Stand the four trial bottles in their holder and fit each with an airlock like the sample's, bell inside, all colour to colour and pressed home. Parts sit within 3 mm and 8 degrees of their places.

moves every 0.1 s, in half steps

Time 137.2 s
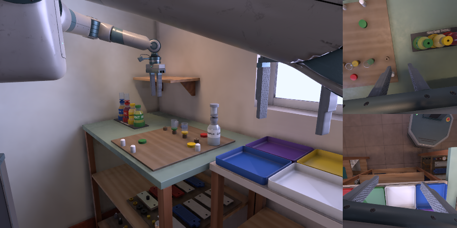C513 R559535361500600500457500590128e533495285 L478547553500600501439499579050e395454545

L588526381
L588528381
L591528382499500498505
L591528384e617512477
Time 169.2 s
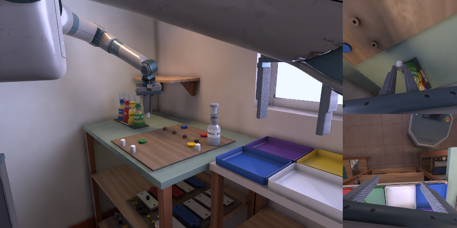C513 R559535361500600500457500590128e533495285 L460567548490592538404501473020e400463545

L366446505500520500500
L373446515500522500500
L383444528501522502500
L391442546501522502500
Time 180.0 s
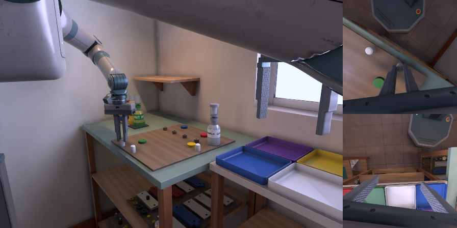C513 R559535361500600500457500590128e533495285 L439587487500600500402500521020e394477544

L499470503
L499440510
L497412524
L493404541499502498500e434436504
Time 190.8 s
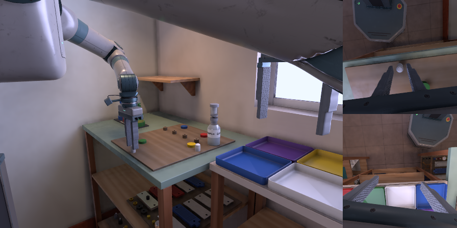C513 R559535361500600500457500590128e533495285 L455587466500600500439500579040e422486537

L498498501500500500477
hold
hold
hold
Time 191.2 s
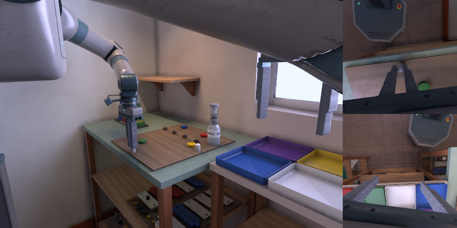C513 R559535361500600500457500590128e533495285 L455587467500600500439500579020e422486537

hold
hold
L499466503
L499434510e490456515
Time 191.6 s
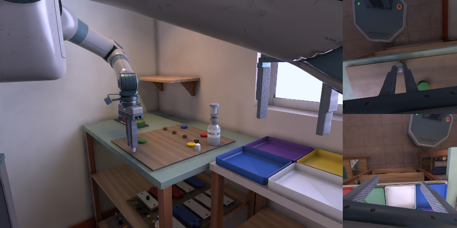C513 R559535361500600500457500590128e533495285 L455585467500600500439500579020e422486537

L495410528e472430524
L490406549
L485416577
L480430600
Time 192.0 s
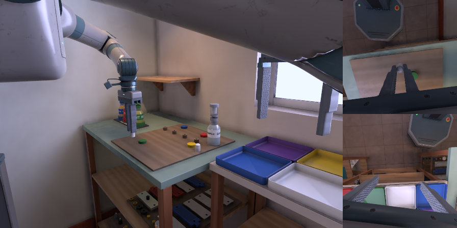C513 R559535361500600500457500590128e533495285 L454570476500600500439500579020e414474542

L476442618
L475450630
L475454634
L475456634e372458499
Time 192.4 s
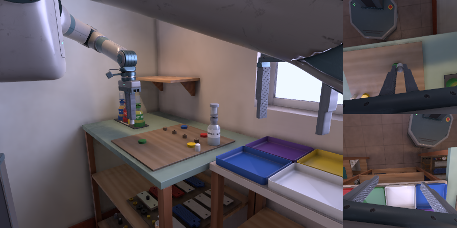C513 R559535361500600500457500590128e533495285 L450562496500600500439500579020e391464545

L477452633e384466493
L480448634e396474489
L482446633e410484485
L480446634e423490485
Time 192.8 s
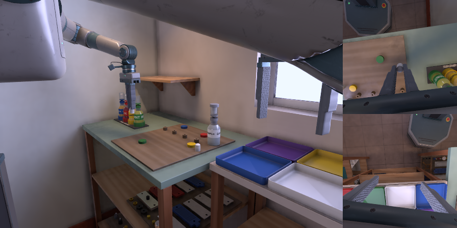C513 R559535361500600500457500590128e533495285 L447554518500600500439501579020e372460544

L477448633e435492485
L474450635
L473448633
L472448632
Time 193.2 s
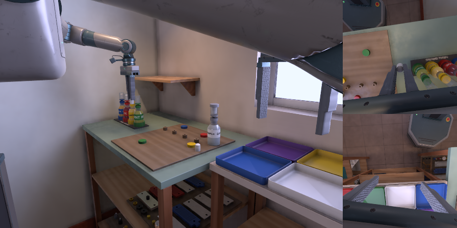C513 R559535361500600500457500590128e533495285 L444548538500600499439501579020e361459541

L473448631
L475450630
L476452632
L478452631
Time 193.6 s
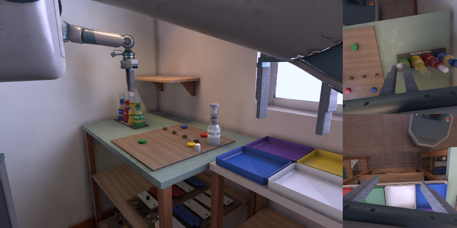C513 R559535361500600500457500590128e533495285 L439539562500600499439501579020e358458540

L476456632
L476468627
L481498604
L487526571
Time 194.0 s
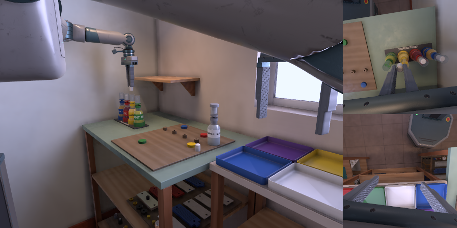C513 R559535361500600500457500590128e533495285 L436535581500600499439501579020e361457541

L492532539
hold
L497508504
hold
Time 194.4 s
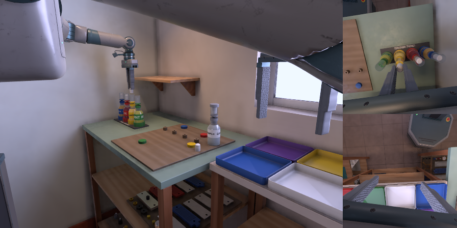C513 R559535361500600500457500590128e533495285 L435539585500600500439500579020e363458541

L499498498
hold
L501500497
L500506496
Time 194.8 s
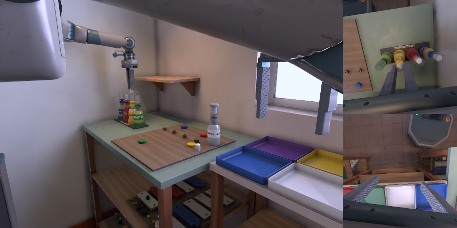C513 R559535361500600500457500590128e533495285 L435539585500600500439500579020e363458542

L499514494
Re502500504 L499522494e511496503
L500526496
L502528499
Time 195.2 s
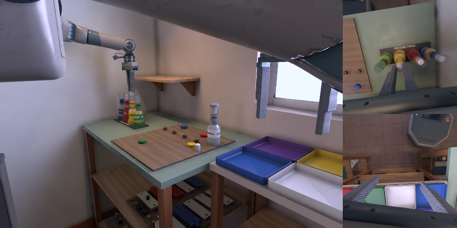C513 R559535361500600500457500590128e533495285 L436543585500600500439500579020e364458542

L499524498
L499516498
hold
hold
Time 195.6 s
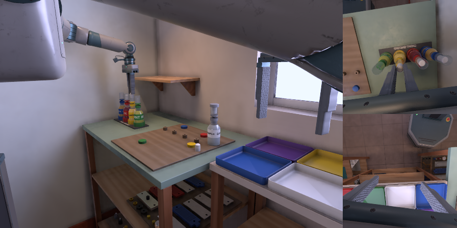C513 R559535361500600500457500590128e533495285 L436546585500600500439500579020e364458542

hold
hold
hold
hold
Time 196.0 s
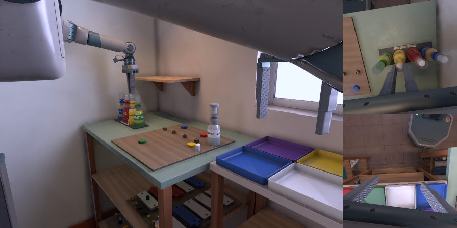C513 R559535361500600500457500590128e533495285 L436546585500600500439500579020e364458542

L502494495
hold
hold
hold
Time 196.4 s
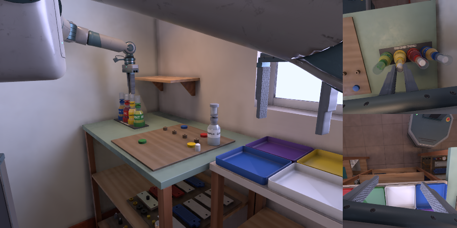C513 R559535361500600500457500590128e533495285 L436546584500600500439500579020e365458542

hold
L498500496
hold
hold
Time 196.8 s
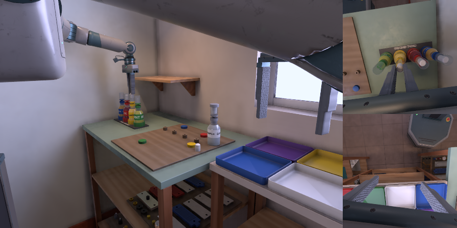C513 R559535361500600500457500590128e533495285 L436546584500600500439500579020e364458542

hold
L498498496
hold
hold
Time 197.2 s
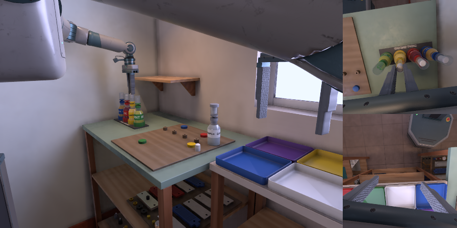C513 R559535361500600500457500590128e533495285 L436546584500600500439500579020e364458542

L498498496500500500517
hold
hold
hold
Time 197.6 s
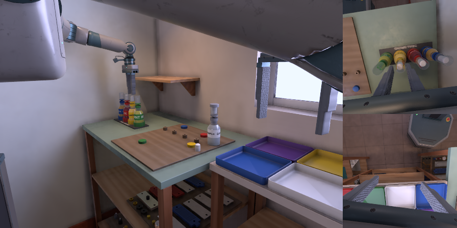C513 R559535361500600500457500590128e533495285 L436547584500600500439500579037e364458542

hold
hold
L507470487
L518446474
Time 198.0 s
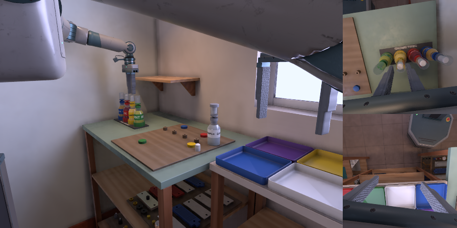C513 R559535361500600500457500590128e533495285 L436545584500600500439500579037e364458542

L537442448
L555460425500498500500
L567486406500490500500
L575508395500482500500
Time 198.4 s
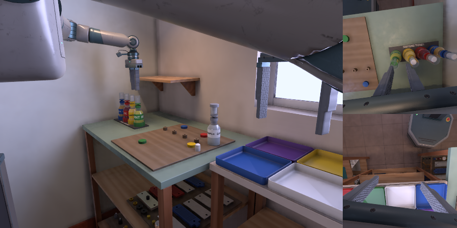C513 R559535361500600500457500590128e533495285 L445539572500600501437500578037e366457542

L578520389500476500500e556494510
L581526385500474500500e566494512
L584530383500476500500e580492513
L586536382497478499505e586496512
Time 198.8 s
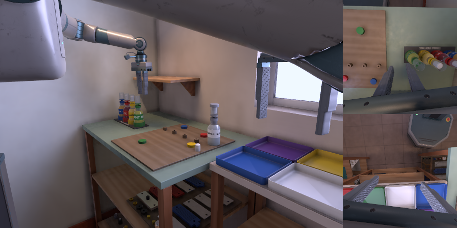C513 R559535361500600500457500590128e533495285 L459544554500600501427499568037e375456544

L586538382497480499500e599496510
L583542381497482499496
L583540381499482498500
L585540381499482498497
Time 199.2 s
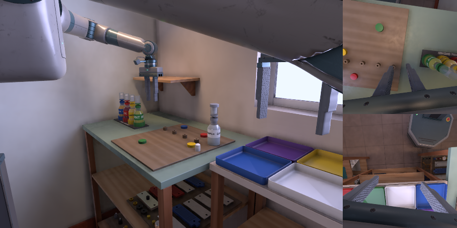C513 R559535361500600500457500590128e533495285 L472551536500600501420499560039e390456545

L585538381499482498500
L585540381499482498500e629516486
L584540379499482498500
L584542379499482498500
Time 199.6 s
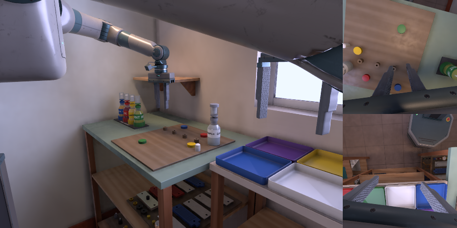C513 R559535361500600500457500590128e533495285 L487558517500600500414500551039e410458544

L583544381500482500500
L584544386500482500500e630534459
Re501506506 L583544384499482498500e631532451
L582542380499480498505e627532444
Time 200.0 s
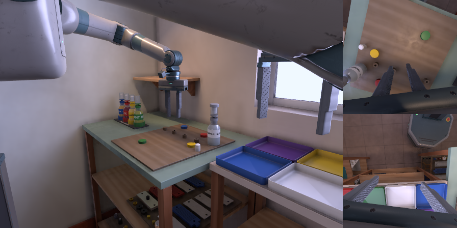C513 R559535361500600500457500590128e533494285 L500565498499600500409499542041e431463538

L580546379499474498500e623540437
L582544380499470498497e619542430
L581548381499474498500
L579546382
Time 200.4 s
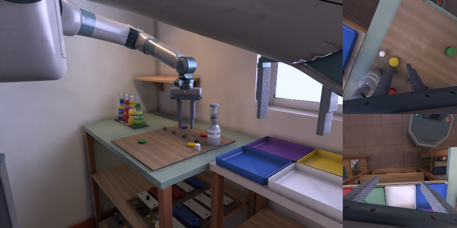C513 R559535361500600500457500590128e533495285 L514573479499600500404499528041e450469527

L569544396501492497500
L557538416
L535526447
L517514473
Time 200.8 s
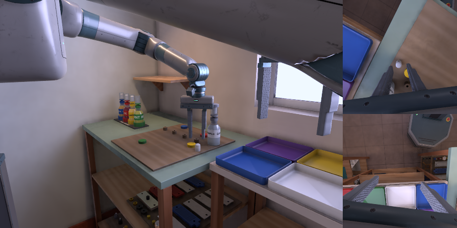C513 R559535361500600500457500590128e533495285 L523579466500600501403499526041e463476516

hold
hold
hold
hold
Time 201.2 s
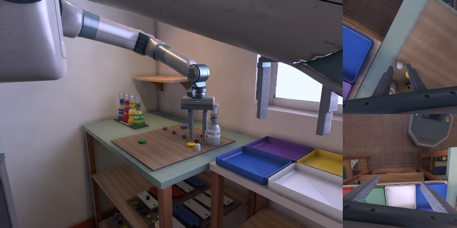C513 R559535361500600500457500590128e533495285 L523579465500600500403500526041e464477515

hold
hold
L495498503
L496500505
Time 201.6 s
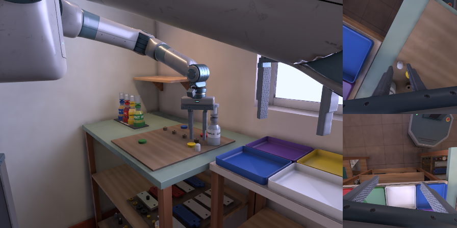C513 R559535361500600500457500590128e533495285 L523579465500600500403500526041e464477515

hold
hold
hold
L498514501e507506492
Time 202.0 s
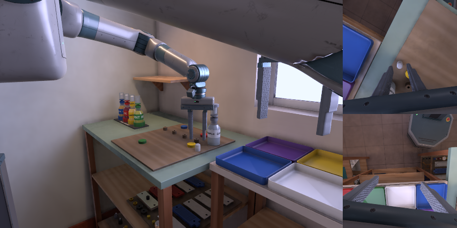C513 R559535361500600500457500590128e533495285 L523580466500600500403500526041e464477516

L498528501
L498540501
L500538500
L498528501
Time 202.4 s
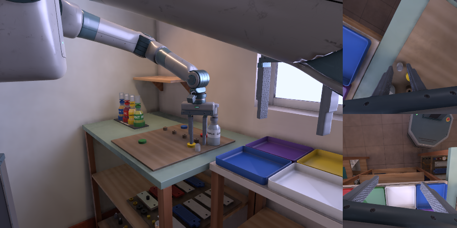C513 R559535361500600500457500590128e533495285 L523585466500600500403500526041e464480514

hold
L498504501
hold
L497498499500500500476
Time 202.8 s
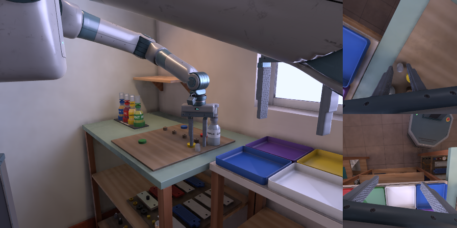C513 R559535361500600500457500590128e533495285 L524587466500600500403500526039e464481514

hold
hold
hold
hold
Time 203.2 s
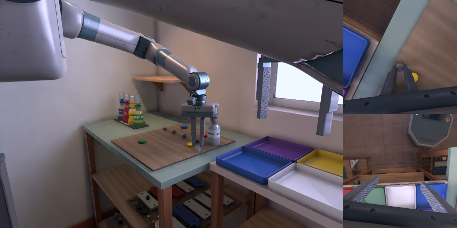C513 R559535361500600500457500590128e533495285 L524587466500600500403500526020e465481514

hold
L492466507
L486436517
L473416538500504500500e468444542
